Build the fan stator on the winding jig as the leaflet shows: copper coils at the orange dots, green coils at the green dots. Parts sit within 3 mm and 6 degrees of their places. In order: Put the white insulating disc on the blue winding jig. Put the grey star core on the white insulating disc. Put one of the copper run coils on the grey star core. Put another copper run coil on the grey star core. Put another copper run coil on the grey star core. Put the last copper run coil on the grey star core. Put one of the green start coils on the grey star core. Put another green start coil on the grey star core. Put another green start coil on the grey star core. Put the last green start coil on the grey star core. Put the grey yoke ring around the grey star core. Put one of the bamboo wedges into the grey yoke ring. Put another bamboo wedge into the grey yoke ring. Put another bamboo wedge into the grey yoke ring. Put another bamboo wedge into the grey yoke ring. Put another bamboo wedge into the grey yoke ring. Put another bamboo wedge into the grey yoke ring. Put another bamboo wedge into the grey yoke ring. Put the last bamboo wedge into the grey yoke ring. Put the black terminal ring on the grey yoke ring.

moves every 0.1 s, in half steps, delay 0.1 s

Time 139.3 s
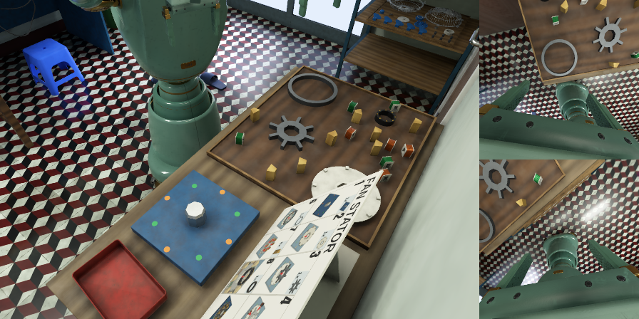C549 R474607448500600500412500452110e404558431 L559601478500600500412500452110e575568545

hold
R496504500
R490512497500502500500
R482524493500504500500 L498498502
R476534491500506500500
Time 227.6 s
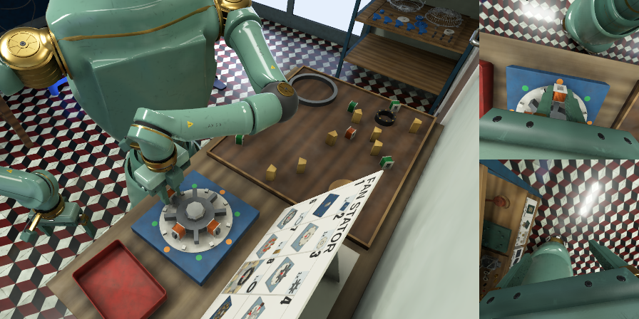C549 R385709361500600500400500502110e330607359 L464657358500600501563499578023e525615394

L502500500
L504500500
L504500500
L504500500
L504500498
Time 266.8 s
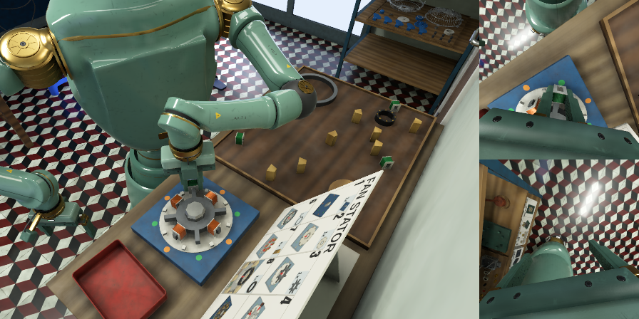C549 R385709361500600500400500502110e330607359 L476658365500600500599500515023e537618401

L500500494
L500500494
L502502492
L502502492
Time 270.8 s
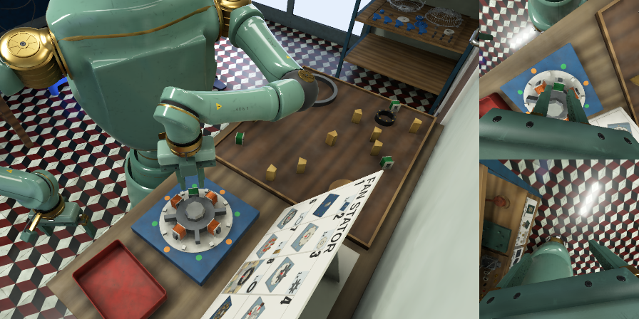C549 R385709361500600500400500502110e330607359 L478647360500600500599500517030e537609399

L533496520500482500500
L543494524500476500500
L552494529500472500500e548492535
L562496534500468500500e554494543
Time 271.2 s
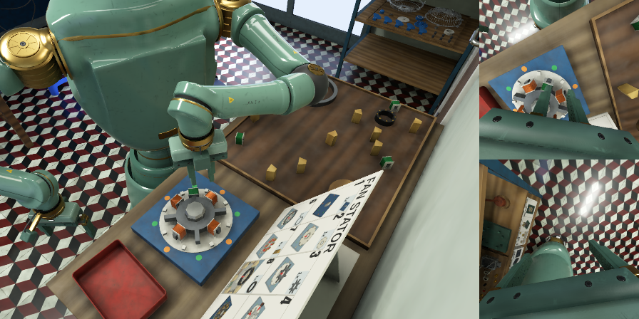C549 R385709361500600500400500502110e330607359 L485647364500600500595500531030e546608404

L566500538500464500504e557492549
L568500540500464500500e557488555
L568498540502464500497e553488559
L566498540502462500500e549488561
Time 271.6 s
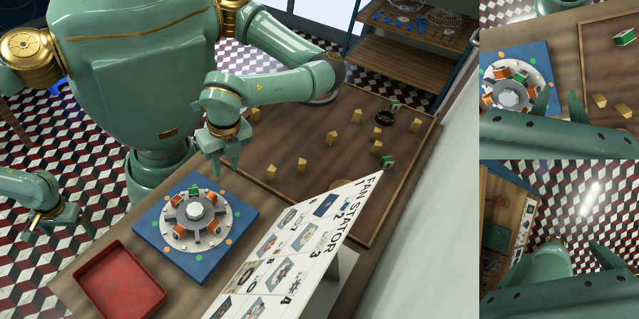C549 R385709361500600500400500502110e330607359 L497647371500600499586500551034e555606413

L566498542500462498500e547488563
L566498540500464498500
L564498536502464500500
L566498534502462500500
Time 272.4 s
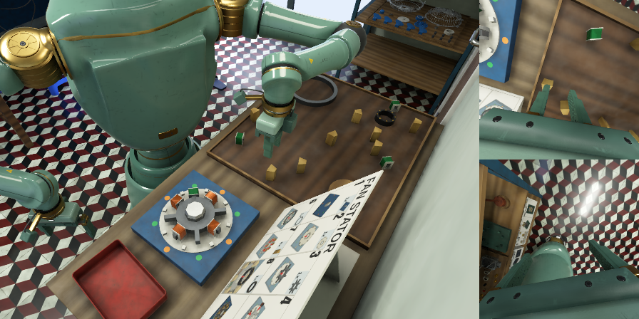C549 R385709361500600500400500502110e330607359 L526646387500600499546501589036e572602442

L562500542502464498500
L562500542500462498500
L564498542500462500500
L566496542500464500500
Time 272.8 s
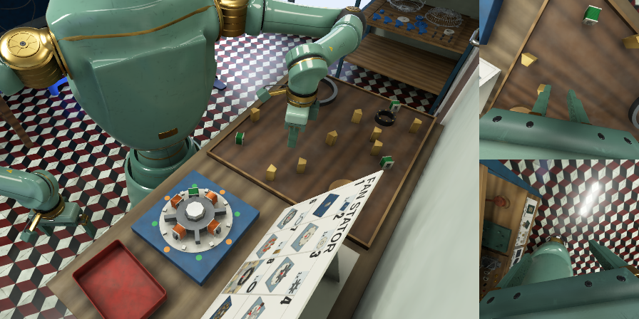C549 R385709361500600500400500502110e330607359 L539646396500600500521500598032e575600458

L566494540500464500505
L566494538500462500500
L566496536500462500497
L566496536500464498500
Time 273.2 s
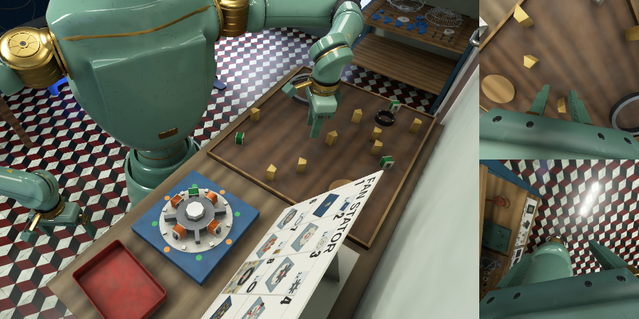C549 R385709361500600500400500502110e330607359 L555645406500600499489501599037e574598477

L566496538502464498500
L566498542502464500500
L568500542500464500500
L566500542500462498500
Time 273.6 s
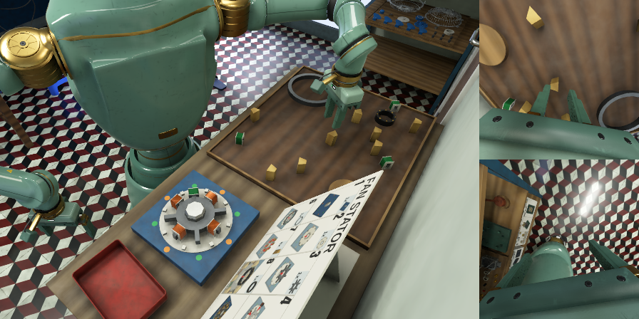C549 R385709361500600500400500502110e330607359 L569645414500600500464500593034e572597487

L566500540500462498500
L566500540500464500504
L566500542500464500500
L564498542500462498500
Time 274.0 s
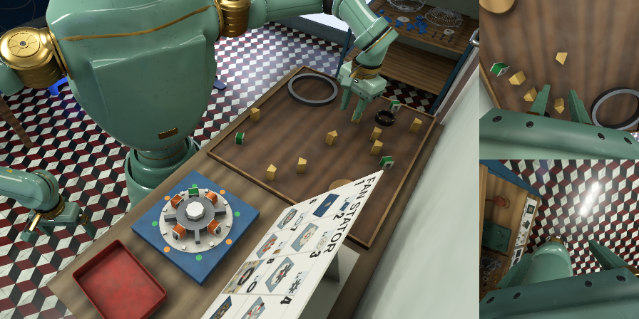C549 R385709361500600500400500502110e330607359 L583645422500600500440500580038e570596494

L564494542500462498500
L566494540500464500500
L566496536500464500500
L566498534500462498503
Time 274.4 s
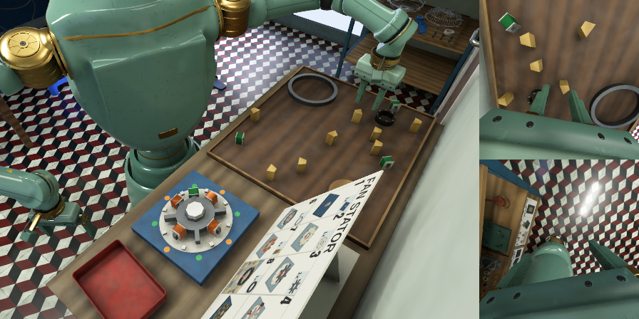C549 R385709361500600500400500502110e330607359 L597644431500600500420500560038e568595497

L564500534500462498500
L564500538500464498496
L562498540500464498500
L560498537500466500500
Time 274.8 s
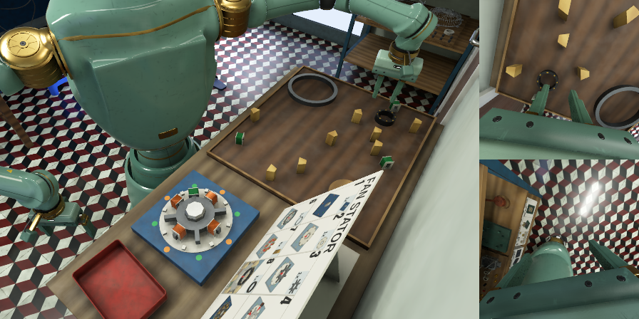C549 R385709361500600500400500502110e330607359 L611644439500600500407500537037e568595497

L556498533500468500500
L550502529500472498500
L543506524500476498500
L531516520500482498500
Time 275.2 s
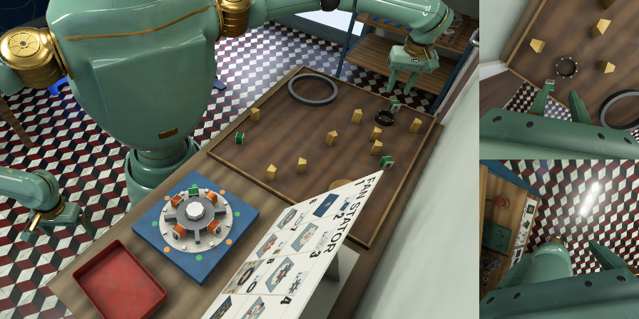C549 R385709361500600500400500502110e330607359 L621644445500600499401500517037e569596495

L521526513500488498500
L510532505500494498500
L502528500
L500522500500500500500
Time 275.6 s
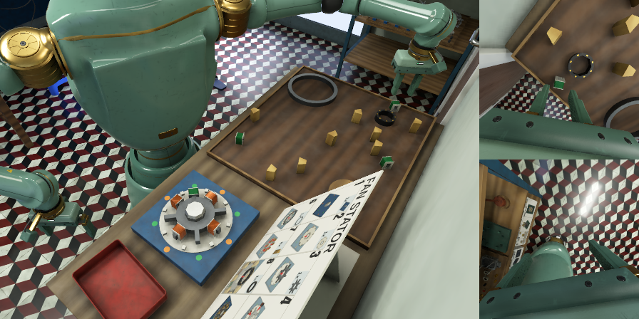C549 R385709361500600500400500502110e330607359 L626649448501600499400501507037e570596494

L500516500
hold
hold
hold
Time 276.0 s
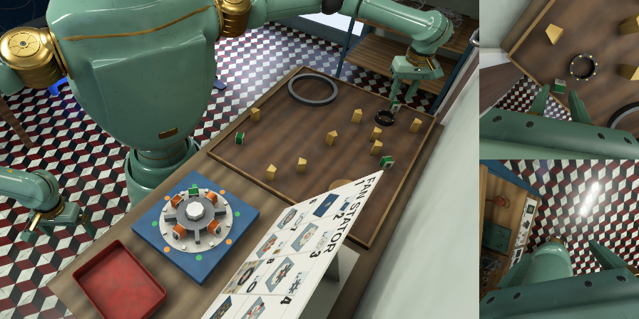C549 R385709361500600500400500502110e330607359 L626653448500600500400501507037e570597494

hold
L500500500
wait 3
L498506502
L498516502
L500522502500500502500
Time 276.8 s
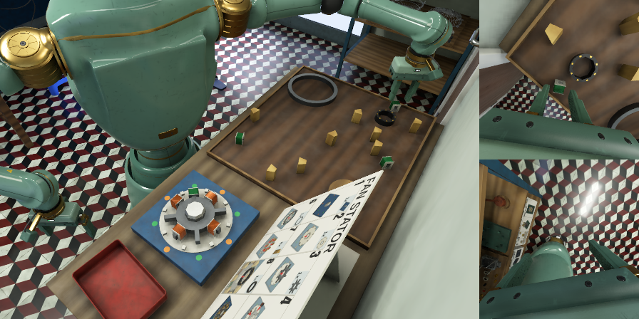C549 R385709361500600500400500502110e330607359 L626654448500600500400501507037e570597494

L500522500
L500522502
L500520502
L498516502
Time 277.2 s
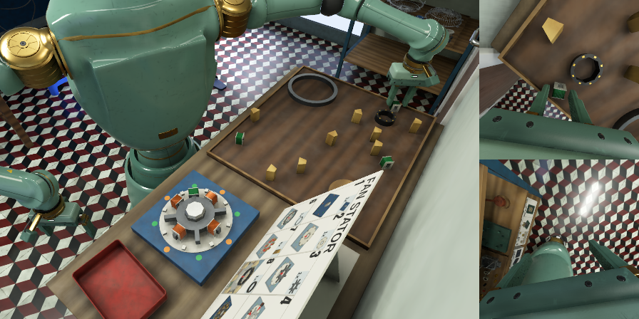C549 R385709361500600500400500502110e330607359 L626659448500600500400500507037e570598493

L498514502
L498508502
hold
hold
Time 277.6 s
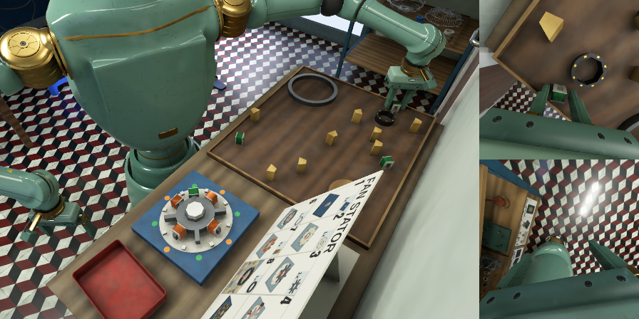C549 R385709361500600500400500502110e330607359 L626662448500600499400500507037e570598493

L500498500502500500494
hold
hold
hold
L500500502498500500491
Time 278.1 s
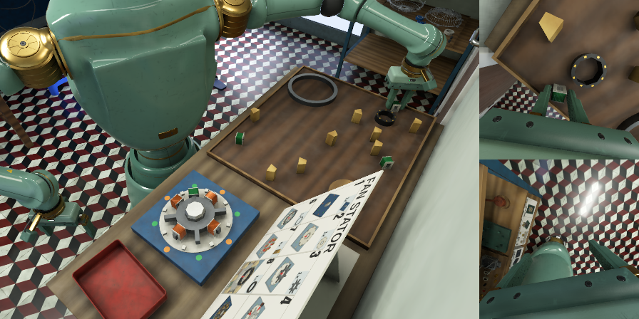C549 R385709361500600500400500502110e330607359 L626662448500600500400499507031e570598493

hold
hold
hold
L500500500500500500490
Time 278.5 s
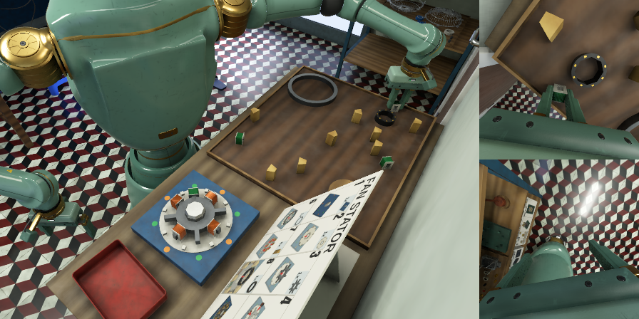C549 R385709361500600500400500502110e330607359 L626662448500600500400500507024e570598493

L500500500500500500490
L500500500500500500490
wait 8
L500502500
hold
hold
L500490500
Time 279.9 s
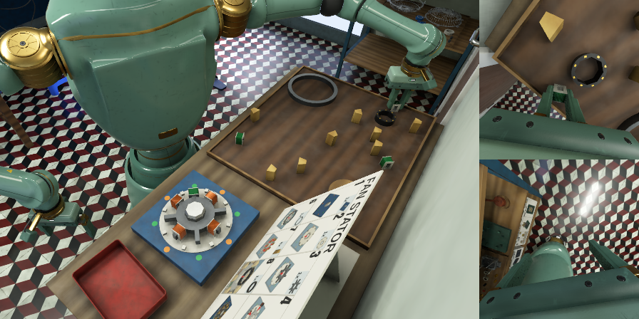C549 R385709361500600500400500502110e330607359 L626662448500600500400500507023e570598493

L500476500
L498460500
L496450502
L492440498
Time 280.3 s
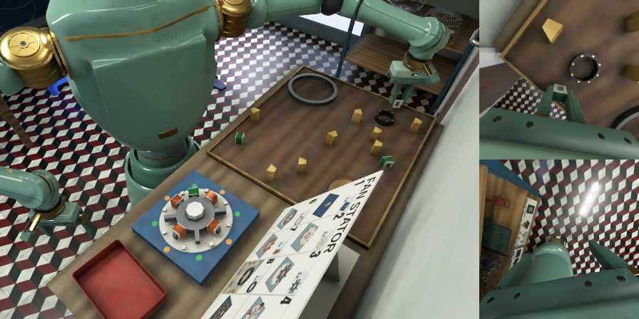C549 R385709361500600500400500502110e330607359 L625654448500600499400500507023e570597494

L482438491
L459454474
L434474458502498500500
L417490451502496502500
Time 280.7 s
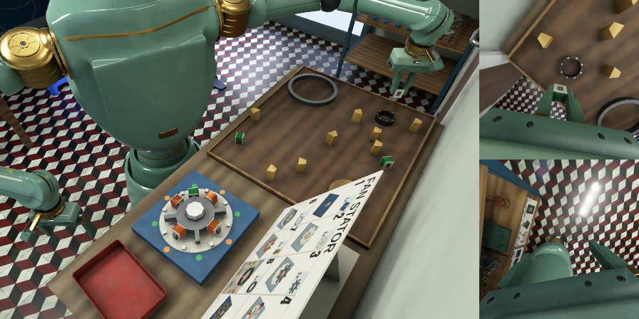C549 R385709361500600500400500502110e330607359 L619645444500600500400500506023e569596495

L407496447500496502500
L407498443
L409498439500496502500
L409500441
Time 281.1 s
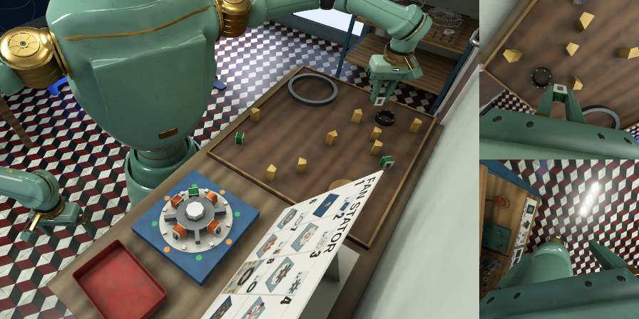C549 R385709361500600500400500502110e330607359 L599644431501600500400501503023e569595496

L407500443500496502500
L407500443
L409502439500498502500e516504457
L409502439500496502500
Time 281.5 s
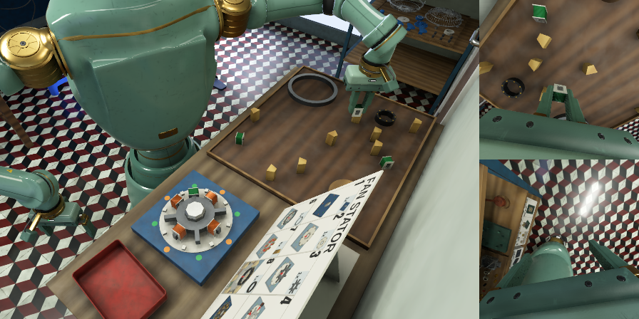C549 R385709361500600500400500502110e330607359 L580644419500600501400500501023e571597489

L409500439
L407500443500496502500
L409498443
L409498441498496502500
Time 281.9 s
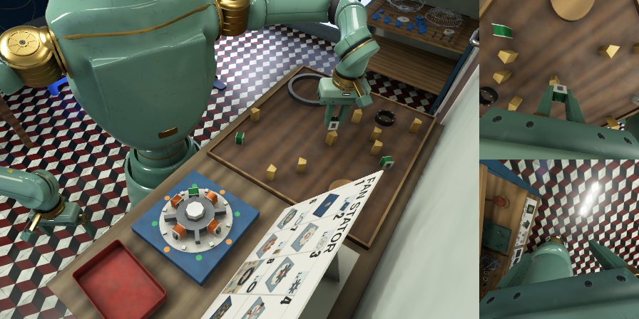C549 R385709361500600500400500502110e330607359 L563644407500600501400500498023e574598480

L411498439e507498414
L411498437500498500500
L411498435500496500500
L414496433
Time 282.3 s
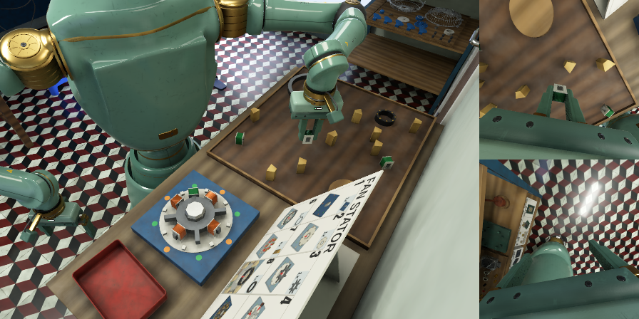C549 R385709361500600500400500502110e330607359 L544644394500600501400500496023e575598461

L418496431498496502500
L422498430
L424500428500496502500
L424500424
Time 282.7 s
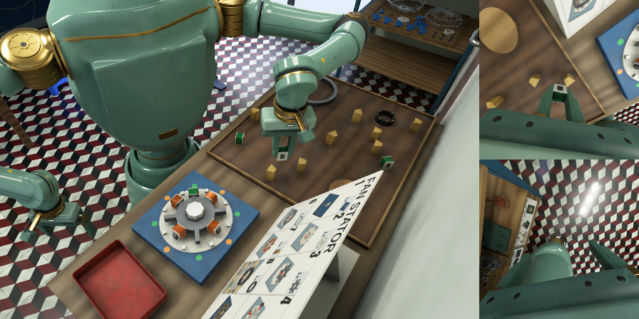C549 R385709361500600500400500502110e330607359 L525644377500600501400500493023e569596434

L424502420498498500500e447504405
L429502416498496500500
L433502412
L435502414498496502500
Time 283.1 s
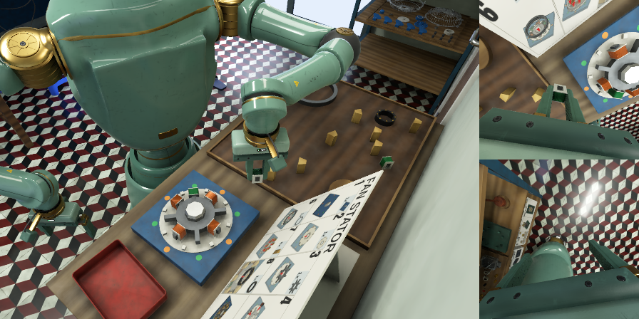C549 R385709361500600500400500502110e330607359 L511644362500600502400500491023e560596418

L436502418
L438498418498496500500
L441496417e415506439
L445496417498498500500
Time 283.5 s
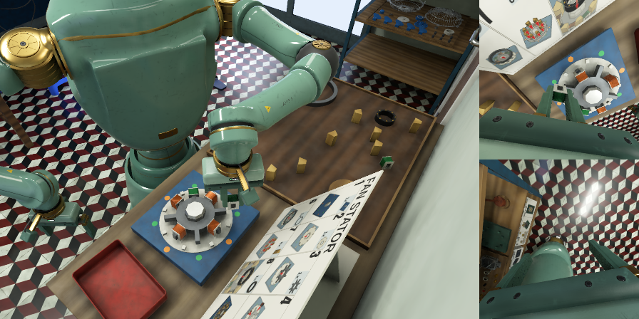C549 R385709361500600500400500502110e330607359 L497644342500600502401500488023e539595399

L448498421498498502500
L452498427496496502500
L456500435
L465514452498498500500
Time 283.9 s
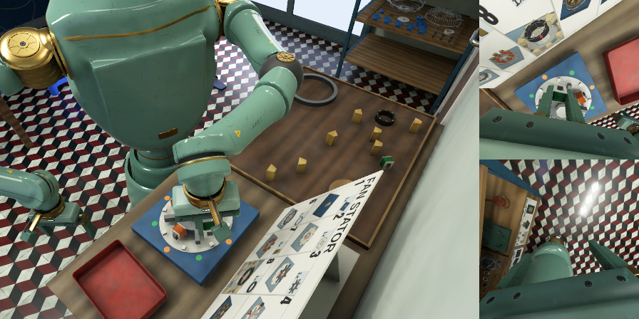C549 R385709361500600500400500502110e330607359 L487644328499600502401499486023e524595391

L476530471
L487540485
L496538496
L500532506
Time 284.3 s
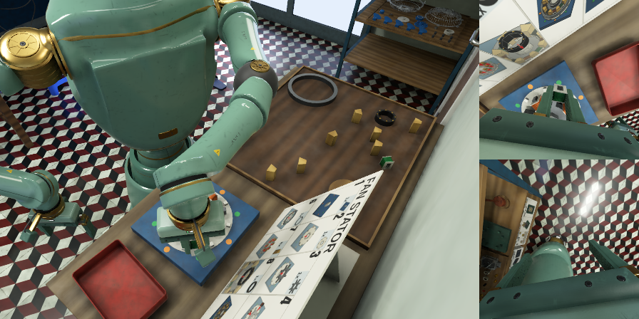C549 R385709361500600500400500502110e330607359 L482651322499600501401500485023e511599388

L499520512
L499512514
L499506514
hold
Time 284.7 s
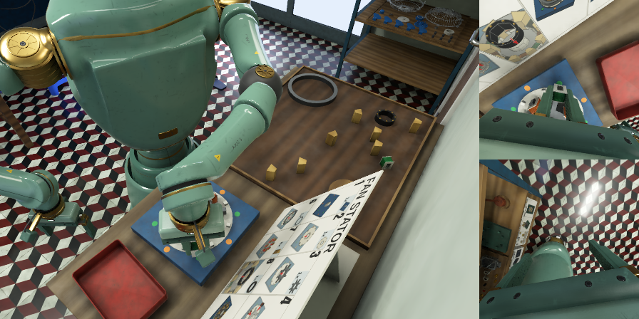C549 R385709361500600500400500502110e330607359 L482654324499600501401500485023e514601388

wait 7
L500498502
hold
hold
hold
L500502500
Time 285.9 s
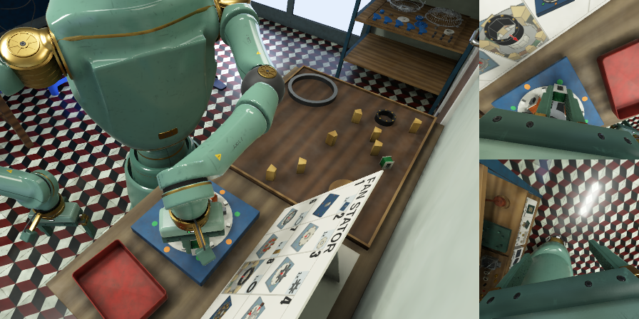C549 R385709361500600500400500502110e330607359 L482654325499600501401499485023e515602389

L500504500
L500506502
L500508502
L500506502
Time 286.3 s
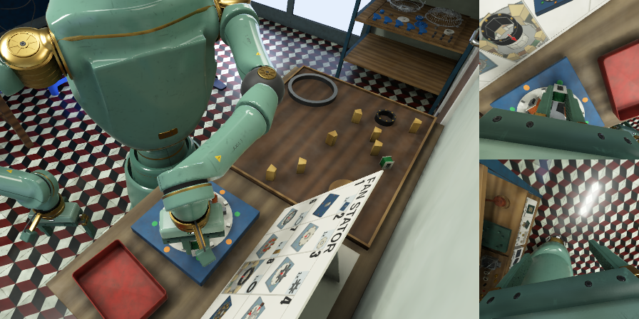C549 R385709361500600500400500502110e330607359 L482656325499600501401499485023e515602389

L500504502
L500502504
L502502504
L502502504
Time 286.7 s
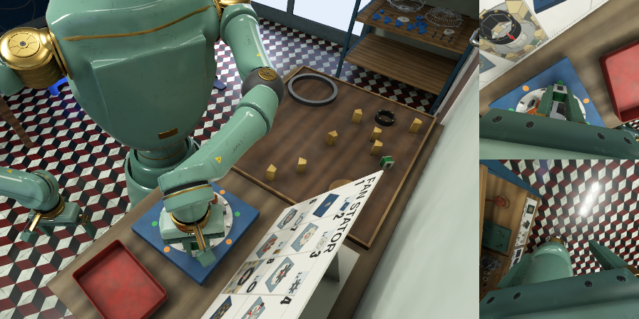C549 R385709361500600500400500502110e330607359 L482657326499600501401499485023e515603389

L500500504
hold
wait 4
L500500504
hold
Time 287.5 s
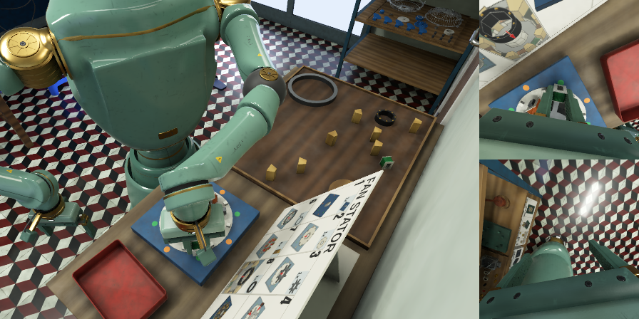C549 R385709361500600500400500502110e330607359 L482657326499600501401499485023e516603389

hold
L498500502
L500500504
hold
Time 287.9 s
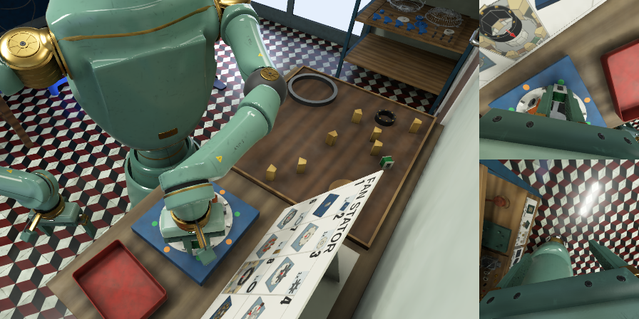C549 R385709361500600500400500502110e330607359 L482657326499600501401500485023e517603389

L500500504
L500500506
L500500508
L499500510
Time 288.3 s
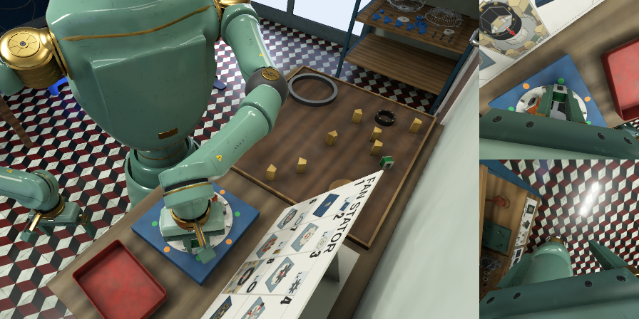C549 R385709361500600500400500502110e330607359 L482657327499600501401500485023e517603389

L499500510
L498500508
L498500508
L497500510
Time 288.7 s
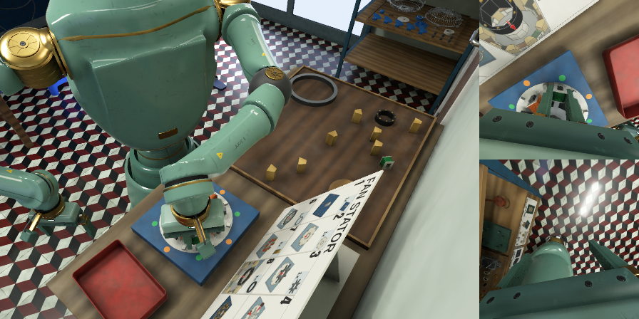C549 R385709361500600500400500502110e330607359 L481657329499600501401500485023e519603390

L497500510
L499500510
L499500510
L499500510
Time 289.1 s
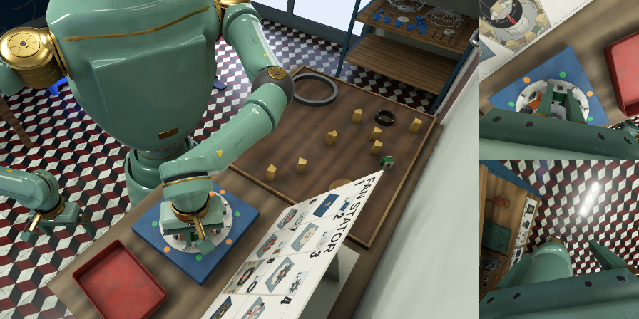C549 R385709361500600500400500502110e330607359 L481657331499600501401500485023e521603391

L500500508
L500500508
L500500506
L500500504
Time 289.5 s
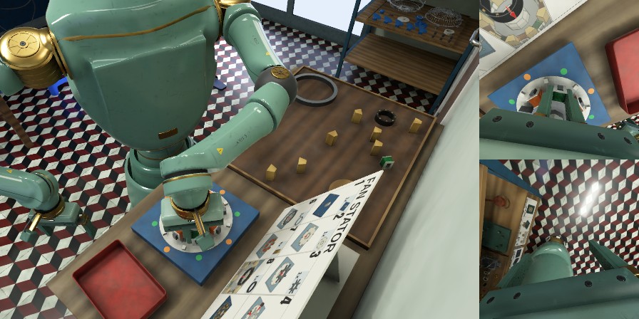C549 R385709361500600500400500502110e330607359 L481657332499600501401500485023e523603391

hold
L500500502
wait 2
L500500502500500500515
L500500502500500500507
hold
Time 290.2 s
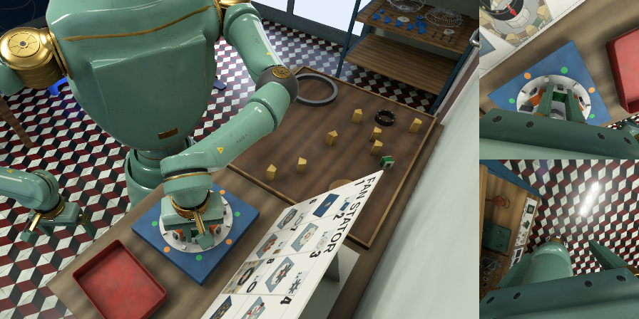C549 R385709361500600500400500502110e330607359 L481657333499600501401500485025e523603391

hold
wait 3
L498494502
L500488502
L500484502
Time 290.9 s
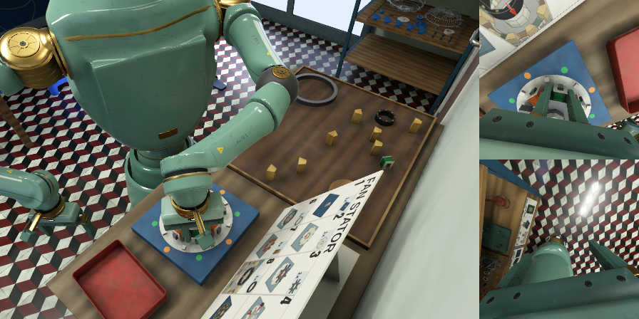C549 R385709361500600500400500502110e330607359 L481657333499600501401499485030e523603391

L502480500
L502474500
L500472500
L498472500
